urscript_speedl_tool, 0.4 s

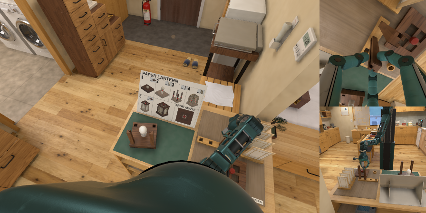R 374 770 340, 0 100 0, -34 0 -94, 20, tips 0 -17 150, 16 9 152, -17 10 152. Base. Camera 946, 0 83 56, 100 0 0

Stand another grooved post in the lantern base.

speedl(in_tool([-0.002, 0.001, -0.065, 0.00, 0.00, 0.00]), a=5)
rq_move(247)
set_thumb([0.000, 0.000, 0.000])
set_index([0.000, 0.000, 0.000])
set_middle([0.000, 0.000, 0.000])
set_base([0.000, 0.000, 0.000])
